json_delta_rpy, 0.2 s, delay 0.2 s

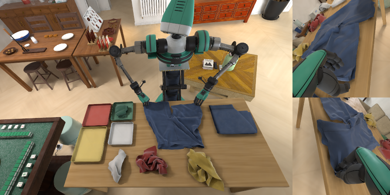R 329 -280 24, 0 0 -100, 67 75 0, 0, tips 13 41 125, 22 50 126, 2 51 126, -13 47 122, -28 49 109. L 352 185 52, 0 0 -100, -65 76 0, 46, tips 15 -17 124, 21 -77 125, 4 -77 125, -13 -78 121, -28 -80 110. Base. Camera 1100 -172 1108, -61 -8 -79, -1 100 -9

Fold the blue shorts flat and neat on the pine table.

{"left": {"position": {"x": -0.2, "y": 0.2, "z": -1.0}}}
